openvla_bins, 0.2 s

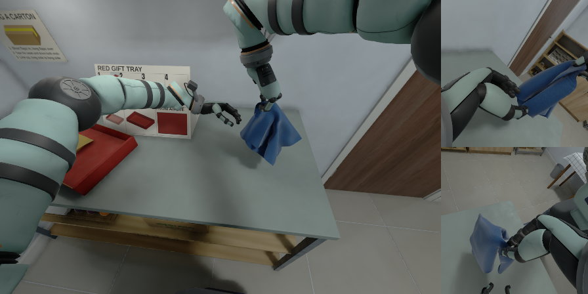R 116 -110 438, 9 31 95, 40 86 -32, 0, tips 16 27 105, 17 41 105, 2 38 105. L 44 -82 541, 67 70 -25, -65 39 -65, 27, tips 13 -20 105, 18 -59 106, 4 -60 105. Base. Head 8 36. Camera 1314, -3 -68 -73

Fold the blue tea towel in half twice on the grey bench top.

128 128 128 128 128 128 0 128 128 128 128 128 128 128 128 128 133 131 126 128 128 128 66 128 129 129 128 128 129 128 130 128 128 128 128 128 128
